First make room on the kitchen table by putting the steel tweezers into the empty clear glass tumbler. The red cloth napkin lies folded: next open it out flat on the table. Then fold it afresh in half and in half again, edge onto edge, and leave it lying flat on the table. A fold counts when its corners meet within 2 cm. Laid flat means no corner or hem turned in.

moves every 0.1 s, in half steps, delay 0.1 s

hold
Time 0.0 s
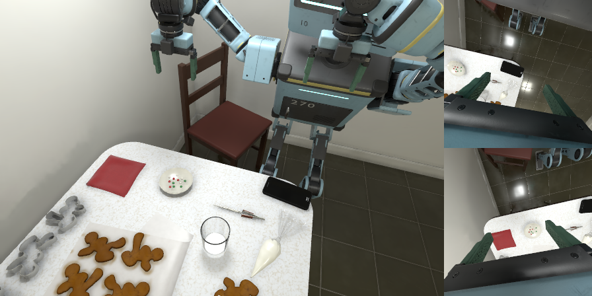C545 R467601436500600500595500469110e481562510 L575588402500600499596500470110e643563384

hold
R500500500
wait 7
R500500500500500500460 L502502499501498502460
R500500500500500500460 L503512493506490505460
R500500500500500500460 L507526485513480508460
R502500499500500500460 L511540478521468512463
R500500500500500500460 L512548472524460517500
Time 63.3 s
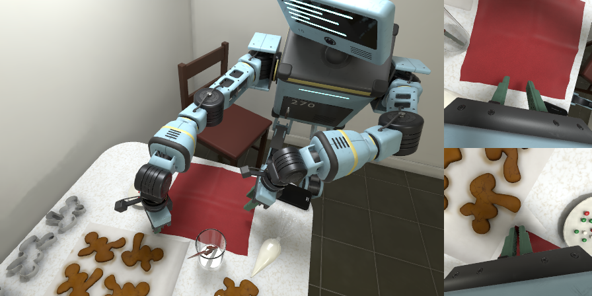C545 R456678344490599494449500586007e494618417 L526667362464593510525500597036e620604376

hold
R500500500502500501500
hold
hold
hold
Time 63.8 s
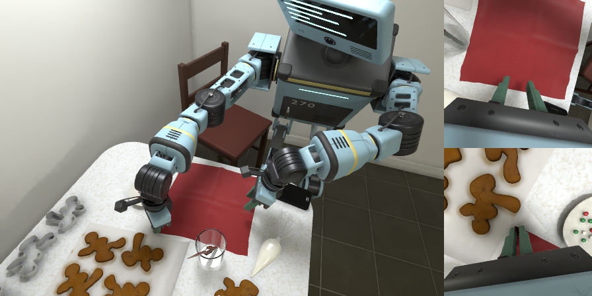C545 R456678344489599494449499586007e495618417 L526667362464593510525500597036e620604376

R500502500
R500506500
R500508500
R501508498
hold
R500508500
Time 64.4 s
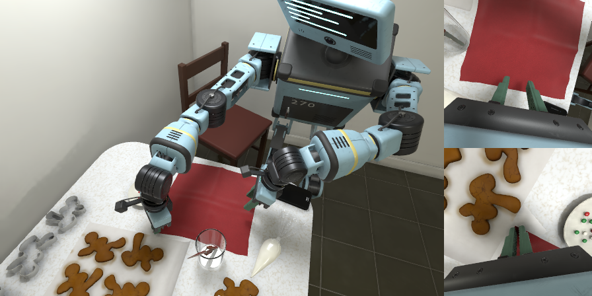C545 R456678344489599494449500586007e496619416 L526667362463593509525500597036e620604376

hold
hold
R500488503500500500528
R500474506500502500500
R501462514498510499500
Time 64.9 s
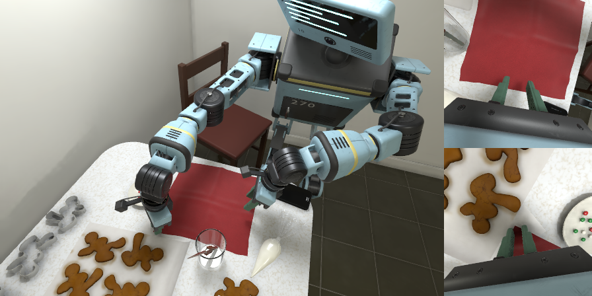C545 R456676344489599494449499586032e492617418 L526667362464593510525500597036e620605376

R506460524498518499500
R505464528500518500500
R505474525500516500500
R504486514
hold
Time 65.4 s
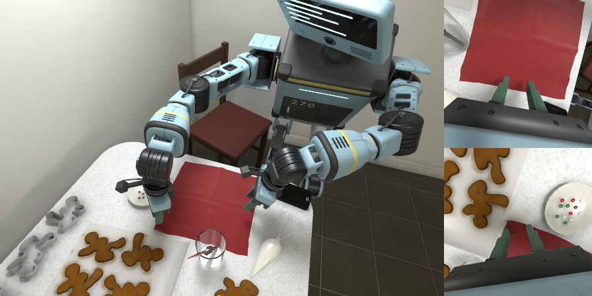C545 R457667350488599495461500592035e482612428 L526667362464593509525500597036e620604376

hold
hold
R500500500
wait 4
R506502521500514497500 L501500498
R512502542501528493500 L501502498
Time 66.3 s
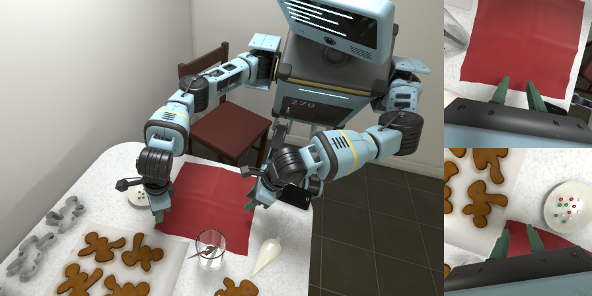C545 R458668351489599496465500594035e480612429 L526667361464593510525500597036e620604376

R515504563501540490500 L503504500
R520504572502546489500e451494569 L506504500500498500500
R522506579502550489500 L507506498
R523508575502550489500 L506508500
R519522561501542490500 L503520500498498499500
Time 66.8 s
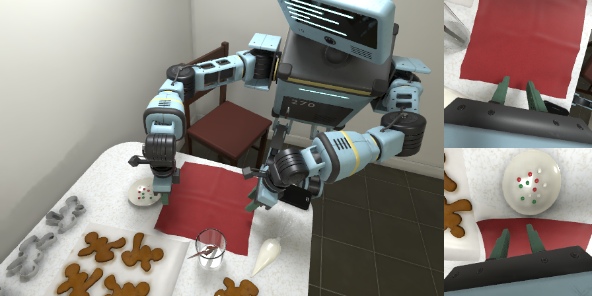C545 R463669370497600499506501600035e467613447 L528669361463593509524500597036e621605376

R513532543501530493500 L501528498
R508538525501520496500 L501534498
R504536514500512497500 L501532498
R502524507501506498500 L500520500
hold
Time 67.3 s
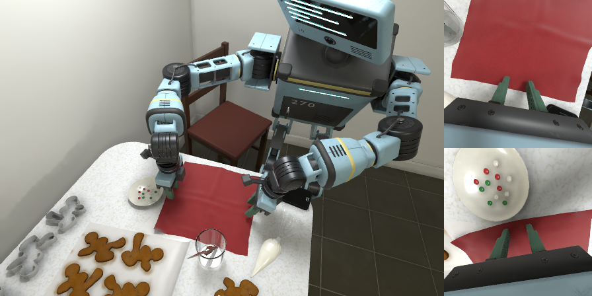C545 R464677377500600500524500597035e464616454 L528676361464593508524501597036e621608375

hold
hold
R500502500 L502502501
R500506497 L500506503
R500508497 L500508503
R500506500
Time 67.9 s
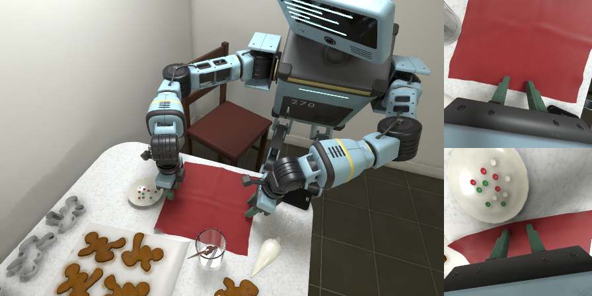C545 R464678377500600500524500597035e465617453 L528677362464593508524501597036e621609375

R500506500 L500504500
L501504498
L500504500
hold
hold
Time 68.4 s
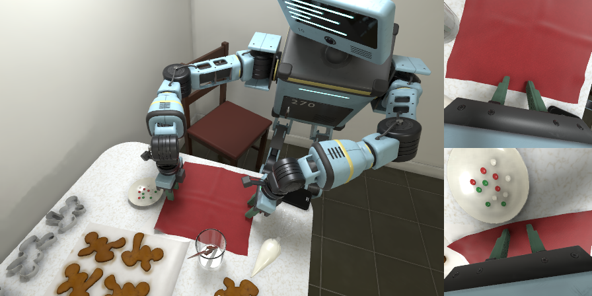C545 R464678377500600500524500597035e465617453 L528678362464593508524501597036e621609375

hold
hold
L500504500
R500504500
L500506497
L500504497
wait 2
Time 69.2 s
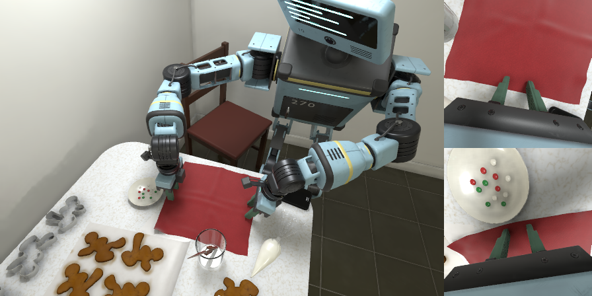C545 R464678377500600500524500597035e465617453 L528679362463593508524501597036e621610375

hold
L500502500
R500506500 L500504500
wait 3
R500504500500500500494 L500504500501500498494
hold
R500506500500500500494 L499506502500500500494
R500506500500500500494
L500504500500500500494
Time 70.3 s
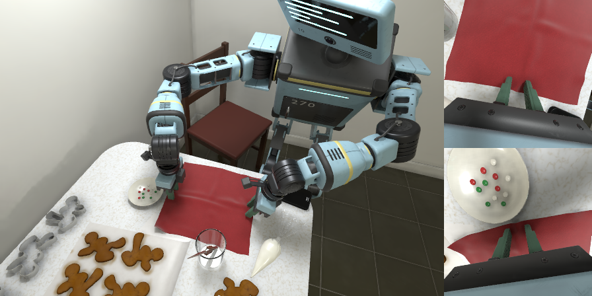C545 R465678377500600500524500597024e465617453 L528679362463593508523500597026e621610375

R500504500500500500494
L498506499500500500494
R500506500500500500494
L500504500500500500495
R498506499500500500496
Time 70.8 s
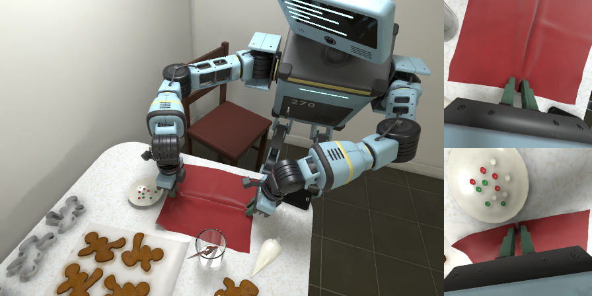C545 R465678377500600500524500597012e465617453 L528679362463593508524500597010e621610375

L500504500501500498497
R499504502501500498497 L500506500
L498506499500500500497
R500506500500500500497
hold
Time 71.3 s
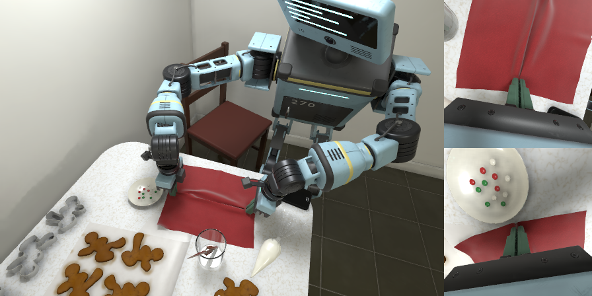C545 R465678377500600500524500597002e465617453 L528679362463593509524500597002e621610375

L500504500
R500506500500500500504
L500504500498500499504
hold
hold
hold
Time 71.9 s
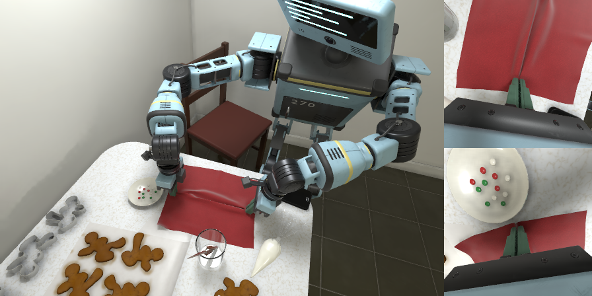C545 R465678377500600500524500597002e465617453 L528679362463593508523501597002e621610375

hold
R497484497 L500484497502500501500
R495462493 L499462492
R496442489 L499440489502500504500
R498432487 L499432489502500507500
R496428483 L499428483
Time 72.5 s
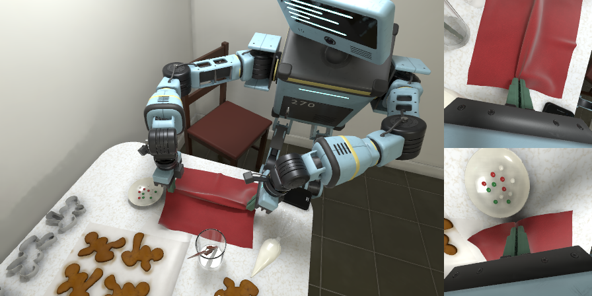C545 R464667375500600500524500597002e465613452 L528668359461591509523501597002e623605375

R494430479 L496430480502502504500
R491434474 L494432476503502505500
R491434471e520466462 L494436471502500507500
R492436467e525464458 L493436468500500506500
R492444472 L494444474500500506500
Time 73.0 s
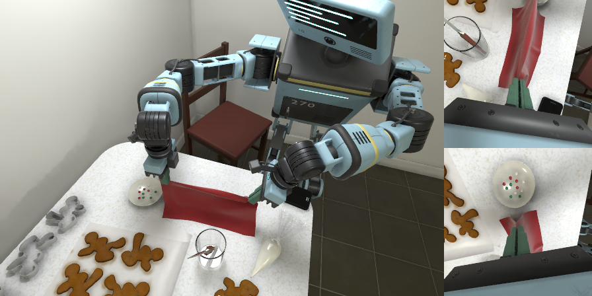C545 R462649368501600500524500597002e470605443 L526649352456589511524500597002e622600376

R499480504497500503500 L500480503499500504500
R509518539495500503500 L508518536495500503500
R513534559489500504500 L513530556487500502500
R514532560485500503500 L514530560485500503500
R516538558482500503500 L516534556483498504500
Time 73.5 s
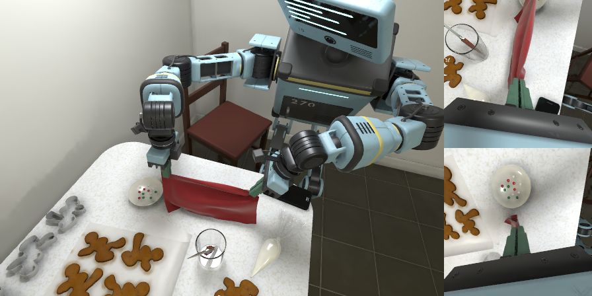C545 R464651376497600492524508597002e464608456 L528651361453588504524509597002e629595373

R514544554479498503500 L514540551480498504500e517466502
R514548551479498503500e479518592 L511546549478500505500e504460511
R514548551478500505500 L511546546476500506500
R514546549476500503500 L512546544476500506500
R514548549476500503500 L512548547478500505500e475470523
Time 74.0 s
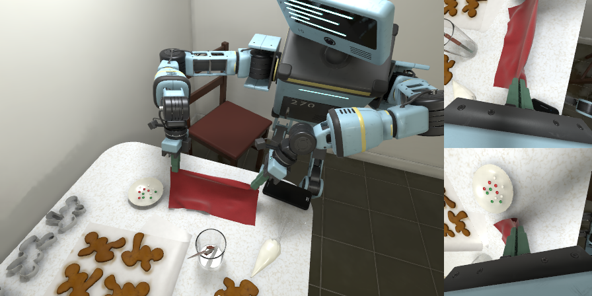C545 R467663390493596472523529593002e458613481 L531663375448584486523529593002e630585376

R513546546478500505500 L512548547478500505500e478500510
R515544544478500505500 L512546544478500505500e483526498
R513536537482498503500 L510536535480498504500
R508526528487498502500 L506524526486498504500
R504514517493500502500 L501514514493500502500
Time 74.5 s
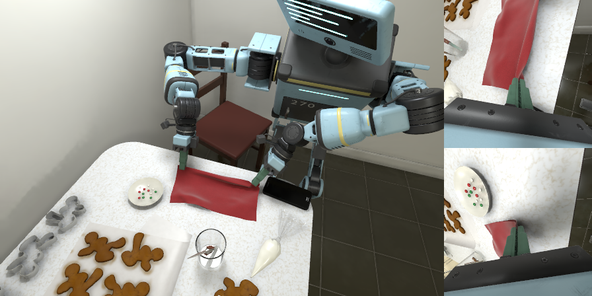C545 R470673400490589455521546586002e459615499 L534673386445579471521546586002e625588377

L500506503497500500500
L500500500
hold
R498498499501500498500 L498498499
R496488489505500497500 L499486489506500500500
